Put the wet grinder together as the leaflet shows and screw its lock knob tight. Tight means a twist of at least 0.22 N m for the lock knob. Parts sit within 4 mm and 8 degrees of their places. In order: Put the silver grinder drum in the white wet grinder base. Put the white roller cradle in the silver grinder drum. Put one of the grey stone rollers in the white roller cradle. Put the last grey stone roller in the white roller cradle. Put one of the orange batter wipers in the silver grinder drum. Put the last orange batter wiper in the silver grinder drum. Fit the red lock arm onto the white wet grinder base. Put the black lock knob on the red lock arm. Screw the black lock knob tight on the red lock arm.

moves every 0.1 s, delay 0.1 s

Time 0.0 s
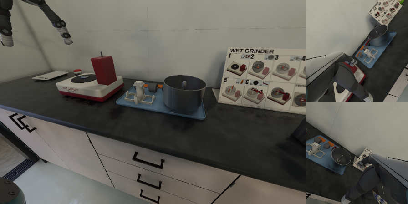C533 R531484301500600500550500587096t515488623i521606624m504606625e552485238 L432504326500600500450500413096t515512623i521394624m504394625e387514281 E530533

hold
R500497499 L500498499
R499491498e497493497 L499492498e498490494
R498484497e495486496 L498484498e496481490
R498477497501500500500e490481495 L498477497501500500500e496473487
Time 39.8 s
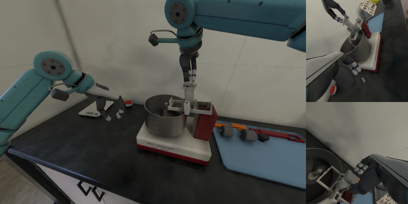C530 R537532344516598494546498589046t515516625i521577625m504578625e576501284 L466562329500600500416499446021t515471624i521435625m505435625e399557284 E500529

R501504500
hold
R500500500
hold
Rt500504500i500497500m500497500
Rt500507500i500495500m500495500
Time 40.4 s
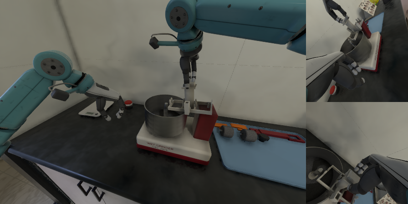C530 R538533344516598494546498589046t515516625i521577625m504578625e577501284 L466562329500600500416499446021t515471624i521435625m505435625e399557284 E500529

Ri500495500
Rt500505500i500495500m500495500
Rt500505500i500495500m500495500
Ri500495500m500495500
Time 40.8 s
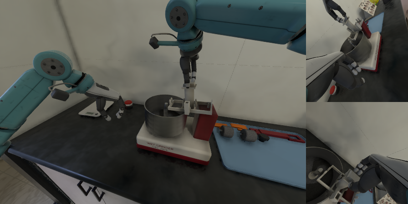C530 R538533344516598494546498589034t515523625i521571625m504572625e577501284 L466562329500600500416499446021t515471624i521435625m505435625e399557284 E500529

Rt500505500i500495500m500495500
Rt500505500i500495500m500495500
Rt500505500i500495500m500495500
Rt500501500i500498500m499500500
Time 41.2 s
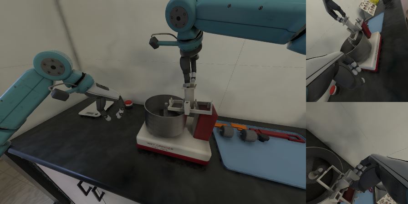C530 R538533344516598494546498589024t515527625i521566626m505567625e577501284 L466562329500600500416499446021t515471624i521435625m505435625e399557284 E500529

Rt501514496i500491497m500497498
Rt503526490i499484494m500493496
Rt504534485i499478491m501489495
Rt504532486
Rt503532486i499478491m500488496
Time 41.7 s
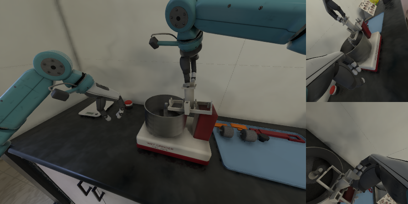C530 R538533344516598494546498589020t515530624i521565625m504566625e577501284 L466562329500600500416499446021t515471624i521435625m505435625e399557284 E500529

hold
R500499500
R499492500
R498484500
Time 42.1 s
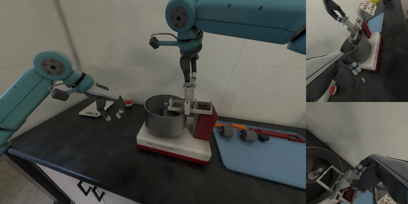C530 R538533344517598494546498589020t515530624i522564625m504565625e577501284 L466562329500600500416499446021t515471624i521435625m505435625e399557284 E500529

R494478502501498501500
R488479505501496503500
R477490510502492506500e487498501
R468502515503489509500e489503505
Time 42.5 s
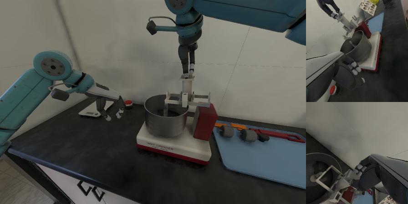C530 R534525346513599495542498591020t515530624i522564625m504565625e573499283 L466562329499600500416499446021t515471624i521435625m505435625e399557284 E500529

R468509514503489509500
R474511510502491507500
R482509507501494505500
R489505504501496503500
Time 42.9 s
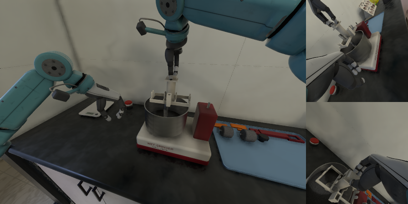C530 R521529351503600499529500596020t515530624i522564625m504565625e570502286 L466563329499600500416499446021t515471624i521435625m505435625e399557284 E500529

R494502502501498502500
hold
R500500500
hold
R500501499
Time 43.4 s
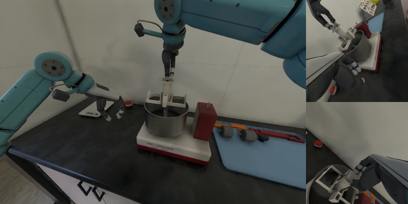C530 R519530352500600500526500596020t515530624i522564625m504565625e569504287 L466563329500600500416499446021t515471624i521435625m505435625e399557284 E500529

R500507499501502499500
R499513499501503498500
R499518500
R499521500
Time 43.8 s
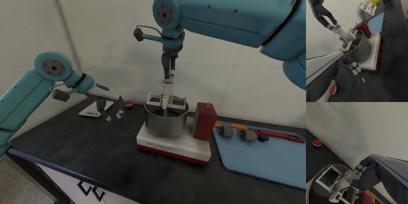C530 R519533352501600501528498596020t515530624i522564625m504565625e570504287 L466563329500600500416499446021t515471624i521435625m505435625e399557284 E500529

R500526500e508507504
R500530501e508508504
R500530500
R501528500
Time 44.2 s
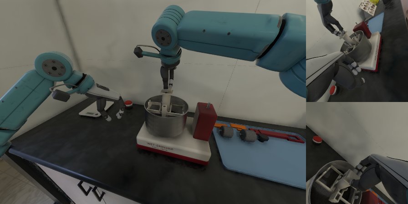C530 R518544352502600501529498596020t515530624i522564625m504565625e572508289 L466563329500600500416500446021t515471624i521435625m505435625e399558284 E500529

R501522500
R501517500
R500512500
R500507500
